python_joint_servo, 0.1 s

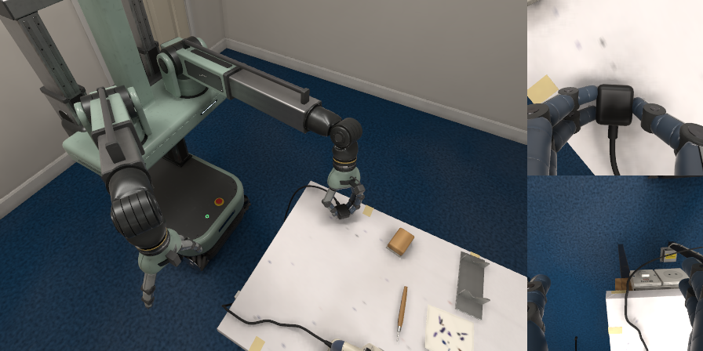R joints 30 108 164 0 -108 -120, 529 -451 874, 0 0 -100, 0 100 0, 126, tips 0 -75 146, 12 74 147, -12 74 147. L joints -13 96 274 9 -79 62, 782 -41 781, 25 -21 -95, -66 -76 0, 30, tips 0 23 145, 12 -24 146, -12 -24 146. Torso joints 429. Camera 827 -564 1524, -32 54 -78, 86 51 0
right.servo_j([0.530, 1.884, 0.164, 0.000, -1.885, -2.100])
right.gripper.move(0.126)
right.move_thumb(0.000, -0.075, 0.146)
right.move_index(0.012, 0.074, 0.147)
right.move_middle(-0.012, 0.074, 0.147)
left.servo_j([-0.232, 1.677, 0.274, 0.152, -1.380, 1.081])
left.gripper.move(0.030)
left.move_thumb(0.000, 0.023, 0.145)
left.move_index(0.012, -0.024, 0.146)
left.move_middle(-0.012, -0.024, 0.146)
torso.move(0.429)

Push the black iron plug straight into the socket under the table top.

left.gripper.move(0.015)
left.move_thumb(0.000, -0.007, 0.130)
left.move_index(0.012, 0.001, 0.137)
left.move_middle(-0.012, 0.002, 0.136)
